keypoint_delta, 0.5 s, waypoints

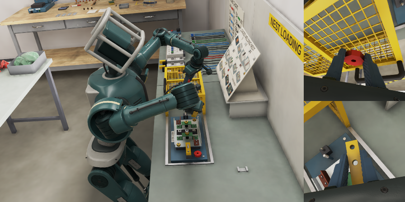R 138 858 1260, 32 76 56, 87 0 -50, 22. L 117 787 1458, -32 89 32, -71 0 -71, 32. Base. Camera 986, -6 52 85, 99 11 0

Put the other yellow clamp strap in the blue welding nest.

R482516545463500500431500536 L500500500522500523477501477 B500500500
